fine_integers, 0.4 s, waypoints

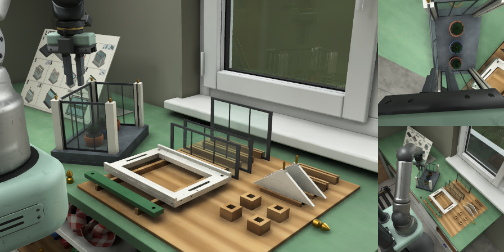R 418 397 971, 1 0 -100, 59 -81 0, 18. Camera -118 -582 1209, 66 68 -32, 72 -69 0
41763,39708,97059,-29838,-9740,-102,1841

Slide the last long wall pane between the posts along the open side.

50676,28725,97310,-28076,-14060,-28,2241
